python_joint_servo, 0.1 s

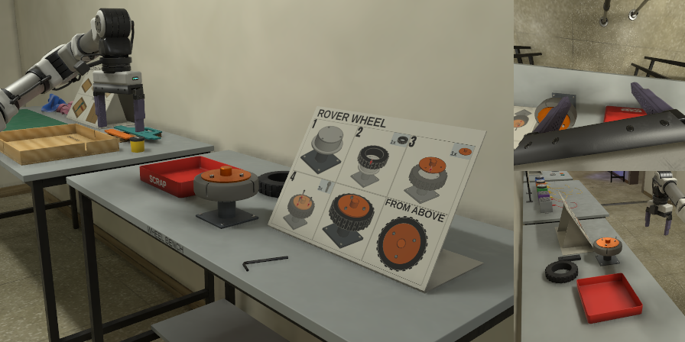R joints -11 110 63 116 59 104 66, 460 -296 230, 0 0 -100, 0 100 0, 110. Torso joints 551. Base. Camera -407 -1221 438, 82 52 -25, 54 -84 0
arm.servo_j([-0.188, 1.921, 1.092, 2.024, 1.032, 1.812, 1.152])
arm.gripper.move(0.110)
torso.move(0.551)
base.move(0.000, 0.000, 0.000)

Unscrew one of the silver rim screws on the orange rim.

arm.servo_j([-0.186, 1.921, 1.095, 2.022, 1.034, 1.812, 1.154])
base.move(0.001, -0.001, -0.002)
